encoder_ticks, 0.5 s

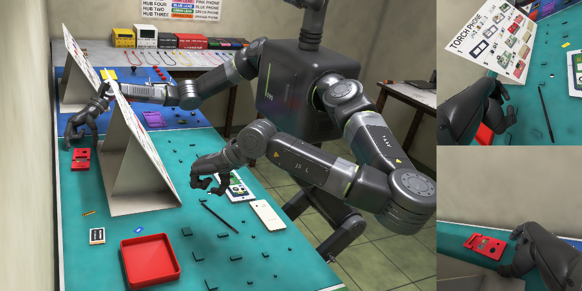R joints 44 29 -18 61 72 -58 8, 641 -251 20, 2 68 -73, 100 -4 0, 44, tips 15 6 124, 15 87 125, 6 43 75, -10 40 66, -22 39 60. L joints 53 72 -52 129 80 -60 2, 379 216 108, 0 0 -100, -65 76 0, 4, tips 17 -33 107, 18 -61 108, 6 -43 74, -10 -40 66, -21 -39 59. Torso joints 278. Base. Camera 695 879 634, -39 -79 -47, -92 38 12
2548,2382,1848,2745,2870,1392,2136,44,15,6,124,15,87,125,6,43,75,-10,40,66,-22,39,60,2655,2870,1459,3511,2955,1368,2076,4,17,-33,107,18,-61,108,6,-43,74,-10,-40,66,-21,-39,59,278,0,0,2048

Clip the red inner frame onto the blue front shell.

2547,2371,1839,2754,2854,1401,2154,44,15,7,124,15,87,125,6,43,75,-10,41,66,-21,38,59,2655,2869,1459,3511,2955,1368,2076,4,17,-33,106,17,-61,108,6,-43,74,-10,-40,66,-21,-39,59,278,0,0,2048
